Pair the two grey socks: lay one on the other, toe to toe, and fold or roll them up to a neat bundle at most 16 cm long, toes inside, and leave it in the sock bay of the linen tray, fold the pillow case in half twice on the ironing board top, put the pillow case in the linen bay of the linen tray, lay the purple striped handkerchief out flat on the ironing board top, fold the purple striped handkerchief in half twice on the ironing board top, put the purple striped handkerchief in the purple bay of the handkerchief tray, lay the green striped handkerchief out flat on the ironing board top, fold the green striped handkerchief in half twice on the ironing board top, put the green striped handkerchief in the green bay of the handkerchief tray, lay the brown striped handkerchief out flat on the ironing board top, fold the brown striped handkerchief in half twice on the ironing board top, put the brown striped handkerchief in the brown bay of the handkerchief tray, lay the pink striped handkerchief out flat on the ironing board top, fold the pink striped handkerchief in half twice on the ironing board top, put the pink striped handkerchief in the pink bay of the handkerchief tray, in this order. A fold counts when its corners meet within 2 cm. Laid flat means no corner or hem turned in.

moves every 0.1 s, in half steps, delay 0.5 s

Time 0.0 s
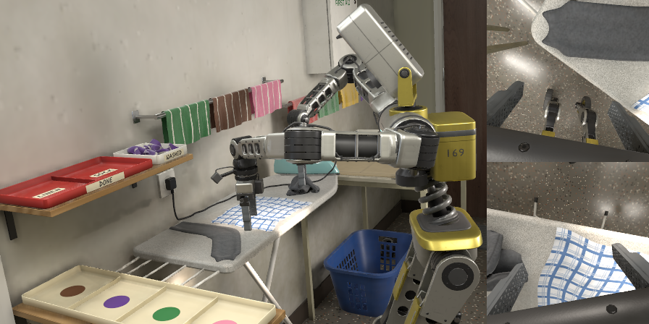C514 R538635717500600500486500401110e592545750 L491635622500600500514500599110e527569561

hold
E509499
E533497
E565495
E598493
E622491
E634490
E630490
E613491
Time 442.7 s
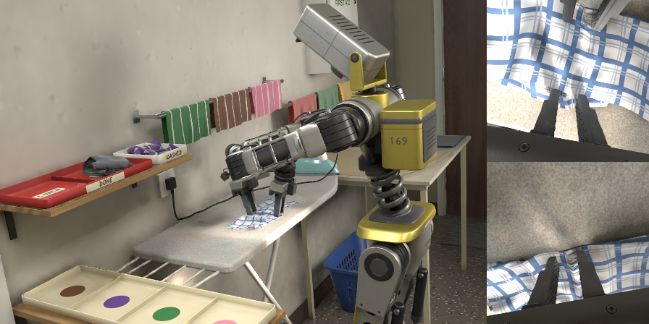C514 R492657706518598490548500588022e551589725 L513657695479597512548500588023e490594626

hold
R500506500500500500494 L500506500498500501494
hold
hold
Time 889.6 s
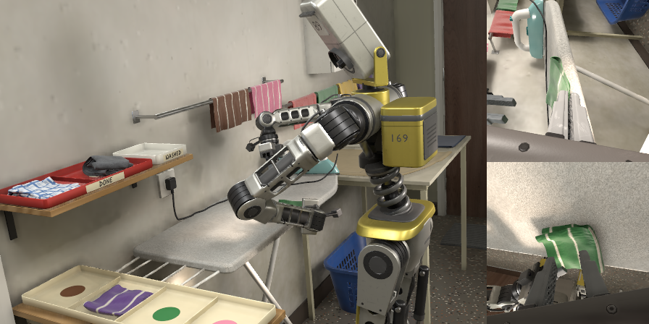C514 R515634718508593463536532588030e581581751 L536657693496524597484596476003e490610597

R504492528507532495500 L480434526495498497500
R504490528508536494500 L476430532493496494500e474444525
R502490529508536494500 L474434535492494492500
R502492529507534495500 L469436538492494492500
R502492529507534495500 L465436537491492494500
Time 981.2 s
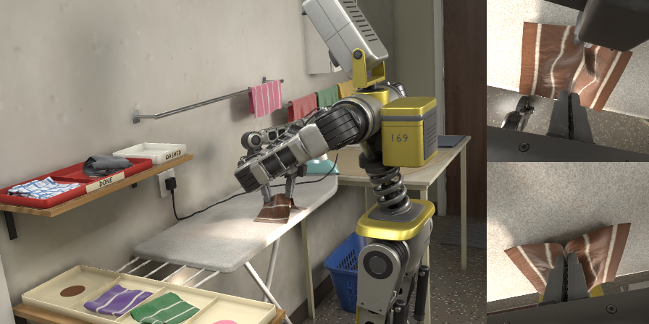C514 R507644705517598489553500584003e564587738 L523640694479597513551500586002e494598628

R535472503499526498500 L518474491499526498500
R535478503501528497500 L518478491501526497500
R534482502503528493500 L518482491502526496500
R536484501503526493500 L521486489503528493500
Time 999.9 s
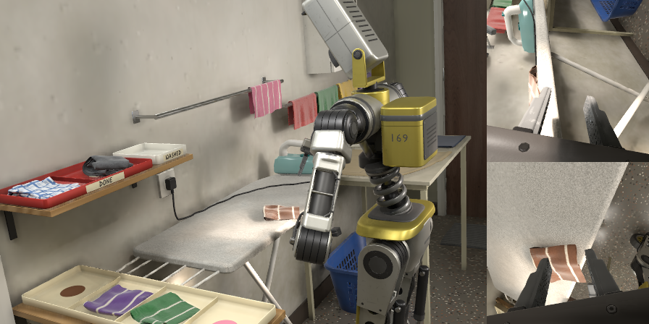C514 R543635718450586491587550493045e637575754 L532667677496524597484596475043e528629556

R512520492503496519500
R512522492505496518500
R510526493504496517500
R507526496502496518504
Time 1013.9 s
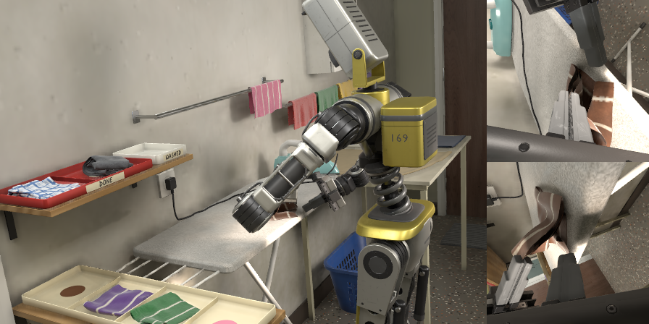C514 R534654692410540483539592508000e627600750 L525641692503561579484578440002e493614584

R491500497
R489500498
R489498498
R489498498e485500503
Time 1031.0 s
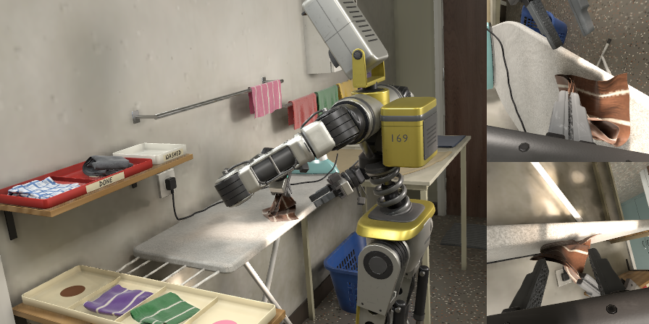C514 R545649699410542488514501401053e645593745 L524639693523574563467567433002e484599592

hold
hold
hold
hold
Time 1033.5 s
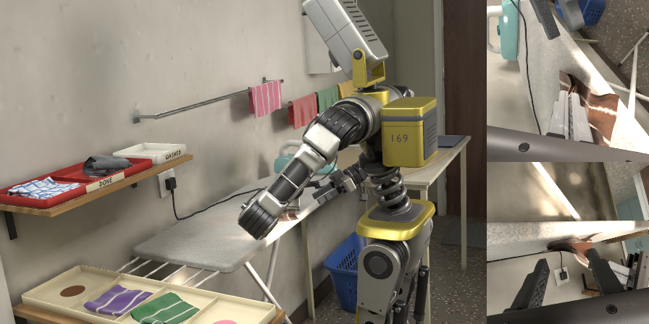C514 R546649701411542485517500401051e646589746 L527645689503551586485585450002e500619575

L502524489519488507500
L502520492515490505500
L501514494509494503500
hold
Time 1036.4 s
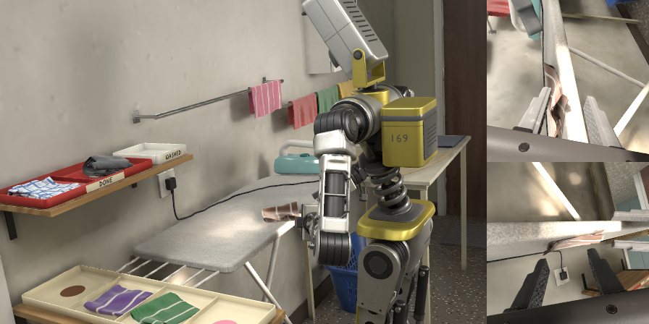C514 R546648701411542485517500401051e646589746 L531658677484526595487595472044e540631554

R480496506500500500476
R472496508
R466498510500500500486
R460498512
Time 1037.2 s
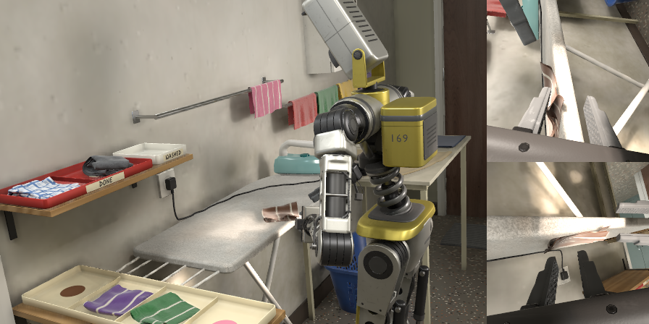C514 R540648703411542485516500401013e643592747 L532659677484526595487595472044e540631554

R463508509
R472518508
R483524506500500500503
R491522501500500500503
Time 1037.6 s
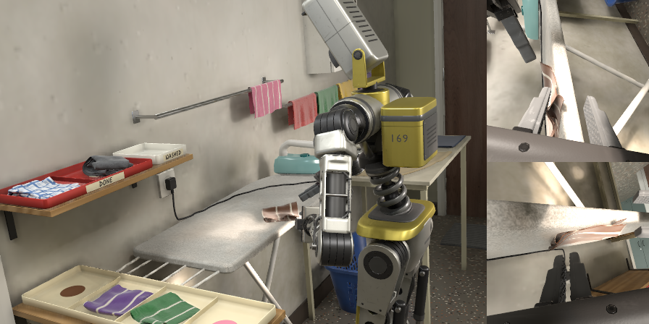C514 R531648706411542485517500401007e637596748 L532659677484526595487595472044e540631554

R498516497
R502510499500502500496
hold
R501504502500500500503
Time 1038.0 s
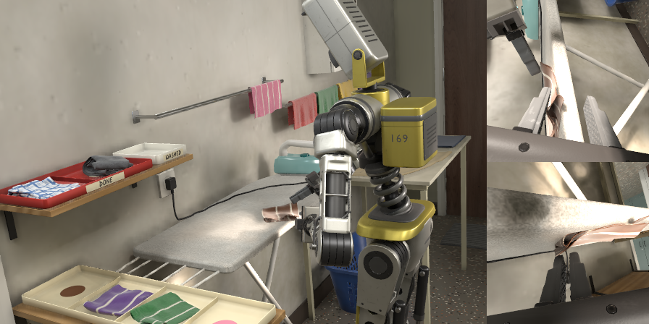C514 R525651708411542485517500401009e633600748 L531659677484526595487595472044e540631554

hold
hold
hold
hold
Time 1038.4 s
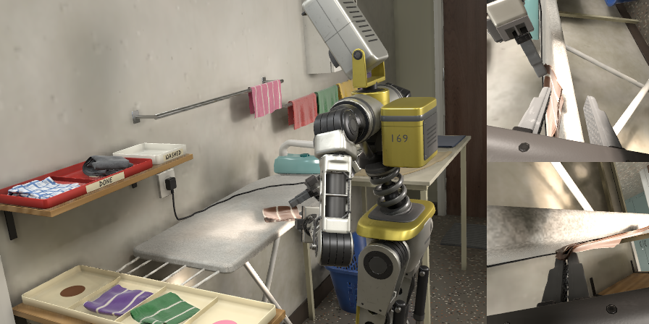C514 R525653707410542485516500401004e632602747 L531659677484526595487595472044e540631554

hold
hold
R500500500
R500502500
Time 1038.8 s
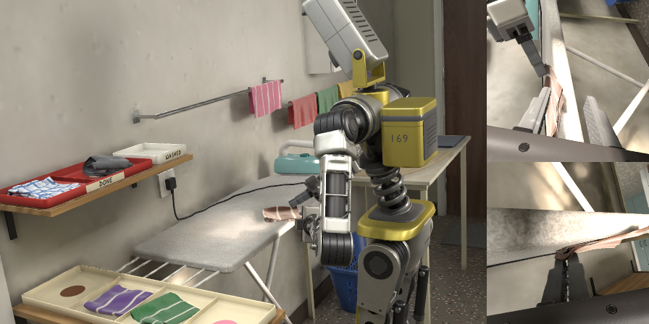C514 R525653707410541485516500401004e633602747 L532659677484526595487595472044e540631554

R500504500
hold
R500502500
R500504500
R499506498
R499506498
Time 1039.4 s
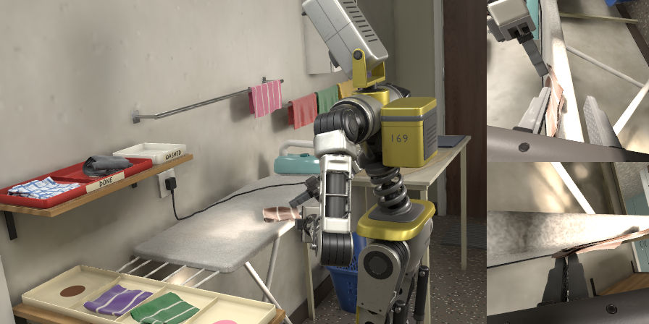C514 R525654707410542485516500401004e633602747 L532659677484526595487595472044e540631554

R500500500
R500498500
hold
hold
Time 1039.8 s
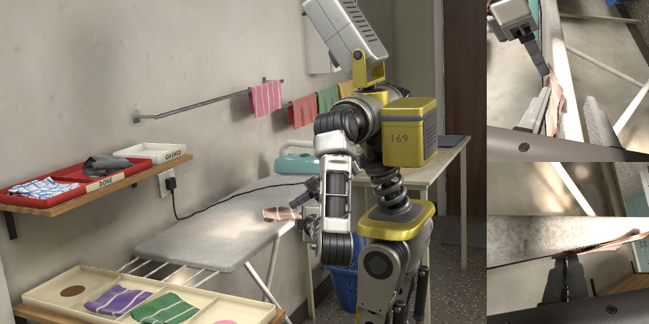C514 R525655707410541485516500401004e633603746 L532659677484526595487595472044e540631554

hold
hold
hold
hold
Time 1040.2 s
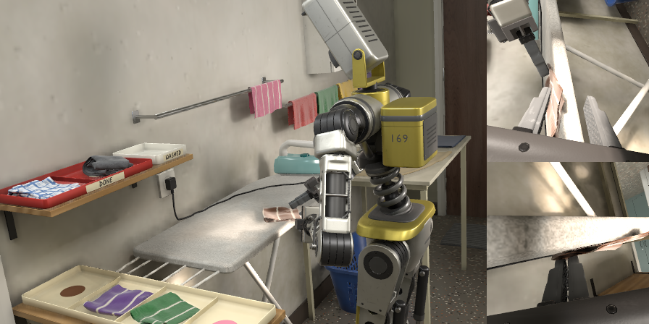C514 R525655707410542485516500401004e632603746 L531659677484526595487595472044e540631554

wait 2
R501500497
R500502496
R500502493
R498502494
R498502494
R500502496
R498500494
hold
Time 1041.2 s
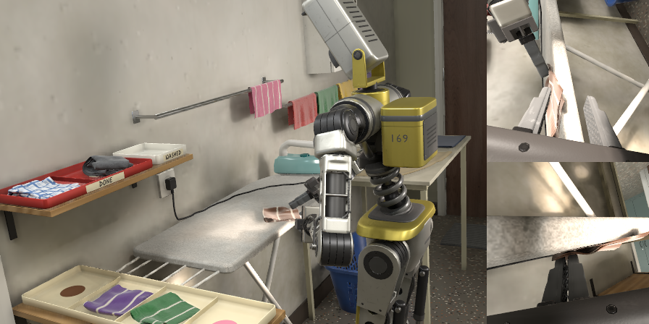C514 R525655706410542485516500401004e632603746 L532659677484526595487595472044e540631554

hold
hold
R502488499500500500504
R506476501500500500509
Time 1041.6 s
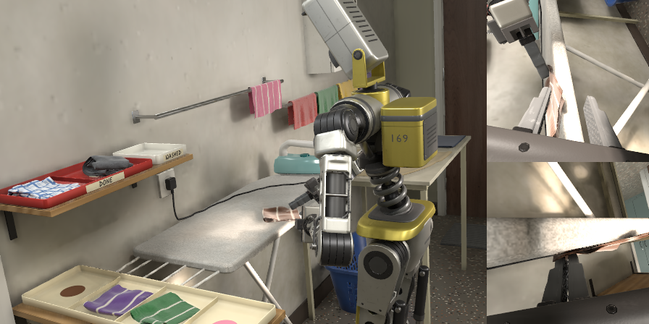C514 R524655705410542485516500401004e632604746 L532659677484526595487595472044e540631554

R521472503
R537474505500500500508
R548482505
R555488505500500500508
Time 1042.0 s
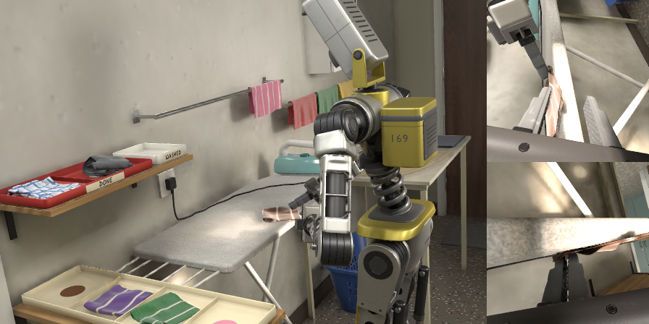C514 R524654705410542485516500401004e632603746 L532659677484526595487595472044e540631554

R556492506500498500500
R553496509498494501508
R553498511498494501500
R550498511500494500503
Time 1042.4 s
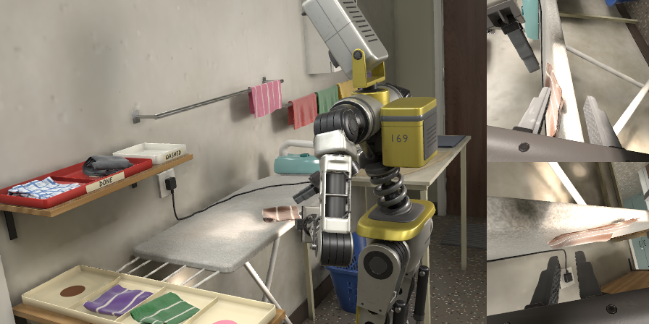C514 R532648706410542485516500401021e638597747 L532659677484526595487595472044e540631554

R538498507
R524500504501496502500
R510502501
R503502501498500501500
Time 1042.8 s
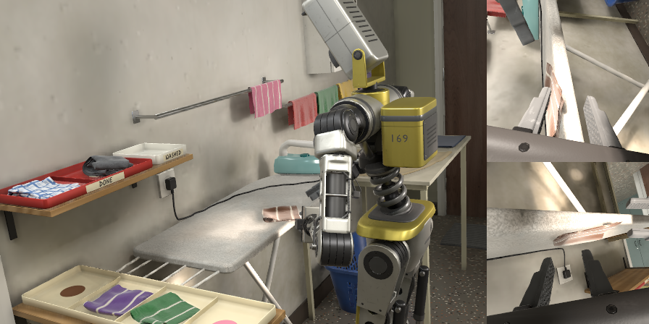C514 R544647708411542483519500402037e648586747 L532659677484526595487595472044e540631554

hold
hold
L502498506
L504496514500502500500
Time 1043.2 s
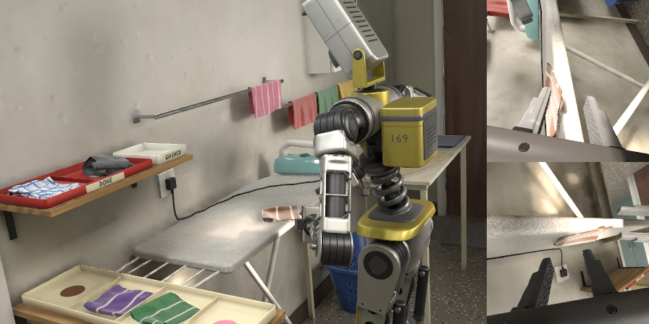C514 R550647709411541480522501402040e649581747 L532659677484526595487595472044e540631554

L506496520
L505496523503504501500
L505496526
L505498526501504502481
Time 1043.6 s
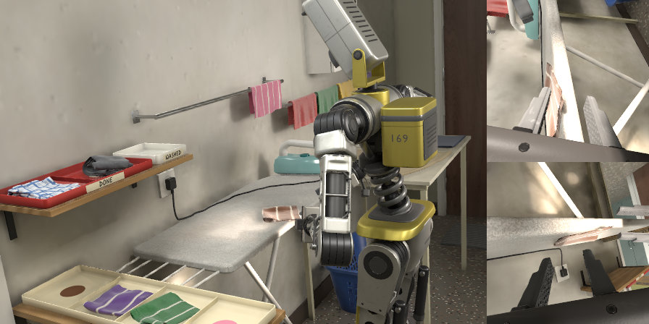C514 R550647709411541480522500402040e650581747 L532659678484526595487595472044e540631554

L502498522
L499498517500502500483
L498496508
L497494499500500500495
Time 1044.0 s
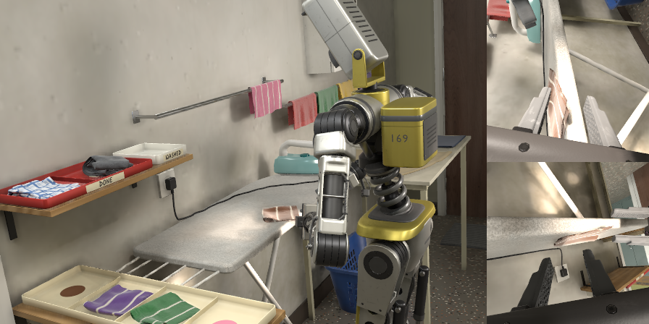C514 R550647709411541480522500402040e650581747 L533658683486525596486595474044e537633559

L497498495
L498506494
hold
hold
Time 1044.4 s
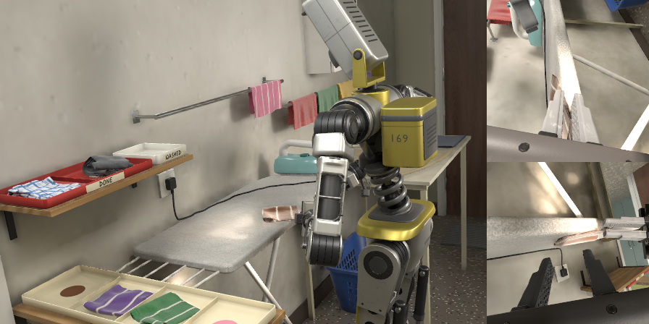C514 R550647709411541480522500402040e650581747 L533657686488524596485595474012e535634562

hold
L500500500500500500495
hold
hold
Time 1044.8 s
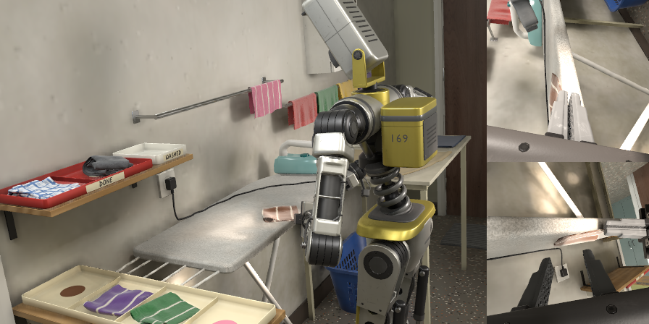C514 R550647709411541480522500402040e650581747 L533658685488524596485595474003e535634561

hold
hold
hold
hold
hold
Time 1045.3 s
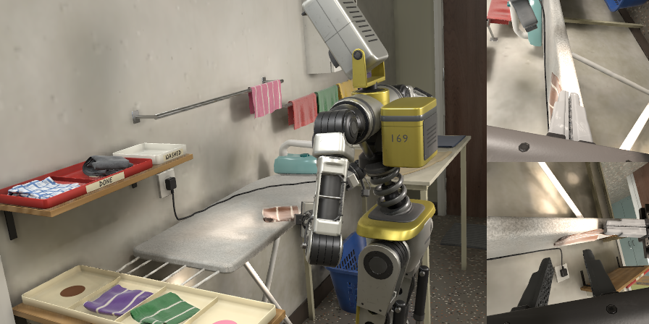C514 R550647709411541480522500402040e650581747 L533658685488524596485595474001e535634561

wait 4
L498498497
L496498493
L496500493
L496498493
L496498493
L497500495
hold
hold
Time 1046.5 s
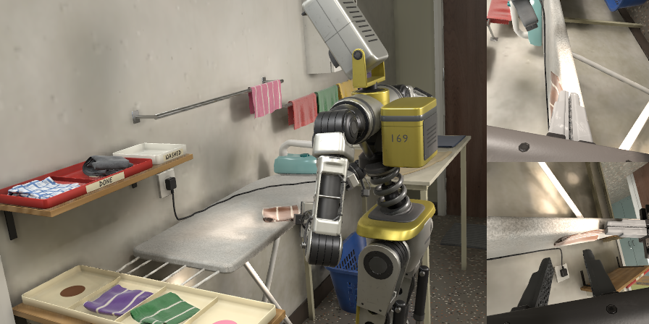C514 R550647709411541480522500402040e650581747 L532657685488524596485595474001e534633560

L500500500
hold
hold
L500496500500500500514
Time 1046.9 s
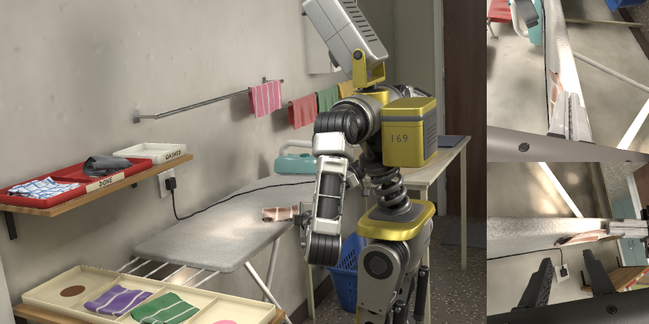C514 R550647709411541480522500402040e650581747 L531657683488524596485595474001e534632559

L501494502500500500519
L504496502
L507498503500500500514
L507502503
L505506504502500499508
L499508503
L494510502
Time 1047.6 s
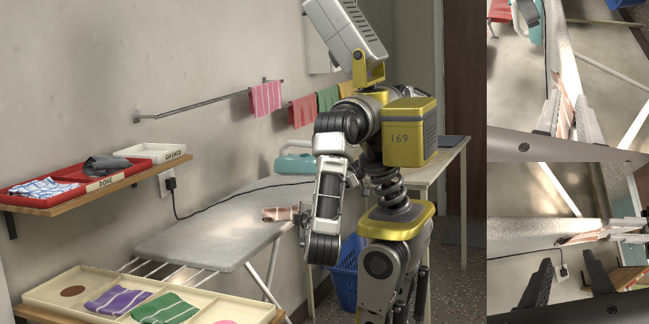C514 R550647709411541480522500402040e650581747 L531656684488524596485595474020e534632559

L491506501
L489500502
hold
L497498499
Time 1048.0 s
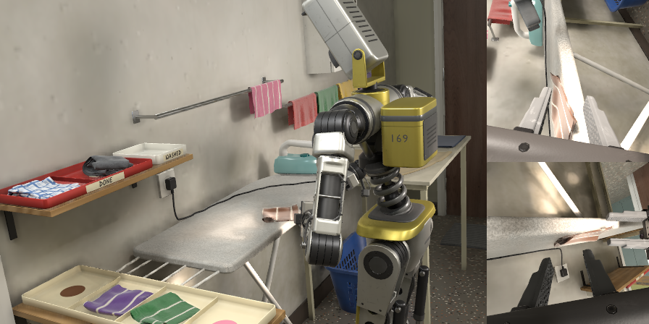C514 R550647709411541480522500402040e650581747 L533657684488524596486596474042e535633560

hold
hold
hold
L498498501498498501488
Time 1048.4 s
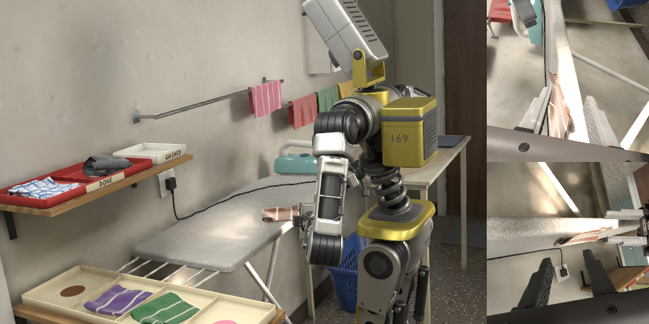C514 R550647709411541480522500402040e650581747 L531658685488524596486596475042e534633560

L497496502500498500476
L497494502500500500500
L496494498500502500491
L495496496
L497500495500500500497
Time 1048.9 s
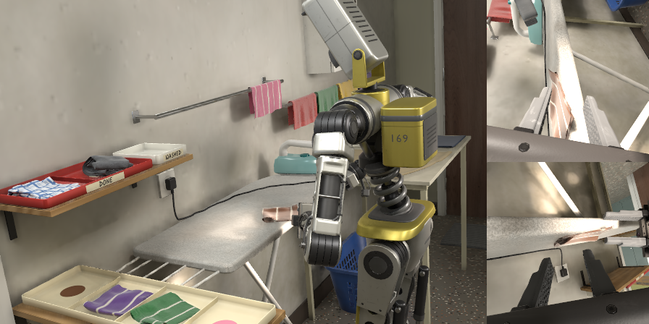C514 R550647709411541480522500402040e650581747 L530658684488524596486596474042e534633561

hold
L500504500
L500504500
hold
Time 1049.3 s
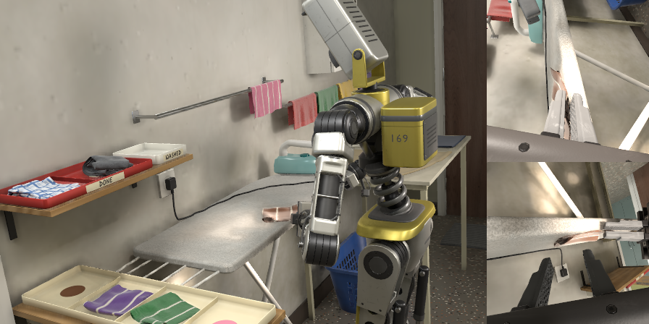C514 R550647709411541480522500402040e650581747 L529656684488524596486596474009e532632560

hold
hold
hold
hold
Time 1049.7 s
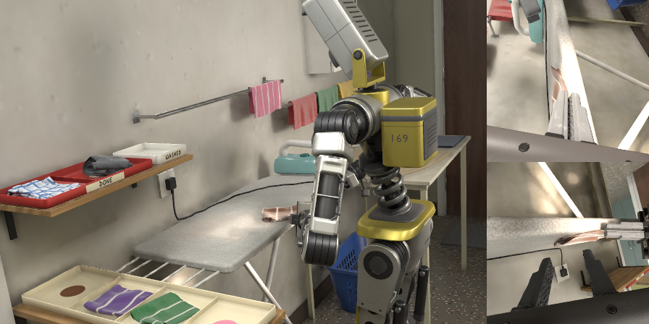C514 R550647709411541480522500402040e650581747 L529657684488524596485596474003e533632560

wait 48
R503494508507502500500 L493480507493496497500
R506488517516504502500 L487458513487492494500
R510484527523504502500 L480440517480490491500
R513482532527506501500 L478430521475488490500
R514478536530506502500 L474428526475486487500
R514474536530506502500 L472432530479484485500
